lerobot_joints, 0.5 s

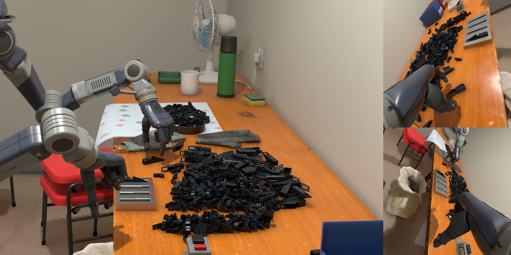R joints 88 41 -60 105 81 -94 -68, 405 -319 843, 26 3 -97, 41 90 14, 72, tips 15 -12 123, 16 105 124, 6 43 74, -9 40 67, -21 39 59. L joints 37 42 -44 83 55 -85 -39, 541 170 793, 0 0 -100, -58 81 1, 35, tips 15 -11 124, 15 -79 125, 7 -44 74, -10 -40 66, -21 -39 60. Torso joints 479. Base. Camera 413 -1566 1377, 13 95 -28, 99 -12 4
{"right_j1.pos": 88.3, "right_j2.pos": 40.6, "right_j3.pos": -60.1, "right_j4.pos": 105.2, "right_j5.pos": 81.4, "right_j6.pos": -93.8, "right_j7.pos": -67.9, "right_grip.pos": 75, "right_thumb_x.pos": 15.1, "right_thumb_y.pos": -12.3, "right_thumb_z.pos": 123.0, "right_index_x.pos": 15.5, "right_index_y.pos": 105.5, "right_index_z.pos": 123.8, "right_middle_x.pos": 5.9, "right_middle_y.pos": 43.2, "right_middle_z.pos": 74.1, "right_ring_x.pos": -9.4, "right_ring_y.pos": 40.1, "right_ring_z.pos": 66.6, "right_little_x.pos": -21.0, "right_little_y.pos": 39.4, "right_little_z.pos": 59.3, "left_j1.pos": 36.8, "left_j2.pos": 42.3, "left_j3.pos": -44.2, "left_j4.pos": 83.2, "left_j5.pos": 54.6, "left_j6.pos": -84.7, "left_j7.pos": -38.8, "left_grip.pos": 37, "left_thumb_x.pos": 15.0, "left_thumb_y.pos": -11.4, "left_thumb_z.pos": 124.4, "left_index_x.pos": 15.0, "left_index_y.pos": -79.2, "left_index_z.pos": 125.1, "left_middle_x.pos": 6.6, "left_middle_y.pos": -43.8, "left_middle_z.pos": 74.1, "left_ring_x.pos": -9.6, "left_ring_y.pos": -40.3, "left_ring_z.pos": 65.6, "left_little_x.pos": -21.1, "left_little_y.pos": -39.4, "left_little_z.pos": 59.6, "t1.pos": 479.4, "forward.pos": 0.0, "left.pos": 0.0, "turn_left.pos": 0.0}

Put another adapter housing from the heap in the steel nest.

{"right_j1.pos": 88.3, "right_j2.pos": 40.6, "right_j3.pos": -60.1, "right_j4.pos": 105.2, "right_j5.pos": 81.4, "right_j6.pos": -93.8, "right_j7.pos": -67.9, "right_grip.pos": 75, "right_thumb_x.pos": 14.9, "right_thumb_y.pos": -11.9, "right_thumb_z.pos": 123.1, "right_index_x.pos": 15.7, "right_index_y.pos": 105.6, "right_index_z.pos": 124.2, "right_middle_x.pos": 5.9, "right_middle_y.pos": 43.2, "right_middle_z.pos": 74.0, "right_ring_x.pos": -9.5, "right_ring_y.pos": 40.2, "right_ring_z.pos": 66.6, "right_little_x.pos": -20.9, "right_little_y.pos": 39.5, "right_little_z.pos": 59.3, "left_j1.pos": 37.1, "left_j2.pos": 40.3, "left_j3.pos": -44.7, "left_j4.pos": 81.3, "left_j5.pos": 53.9, "left_j6.pos": -82.6, "left_j7.pos": -41.8, "left_grip.pos": 18, "left_thumb_x.pos": 15.2, "left_thumb_y.pos": -24.3, "left_thumb_z.pos": 124.4, "left_index_x.pos": 15.2, "left_index_y.pos": -66.2, "left_index_z.pos": 124.6, "left_middle_x.pos": 6.6, "left_middle_y.pos": -43.9, "left_middle_z.pos": 73.6, "left_ring_x.pos": -9.6, "left_ring_y.pos": -40.4, "left_ring_z.pos": 65.4, "left_little_x.pos": -20.9, "left_little_y.pos": -39.5, "left_little_z.pos": 59.7, "t1.pos": 479.4, "forward.pos": -0.3, "left.pos": -0.1, "turn_left.pos": 0.0}
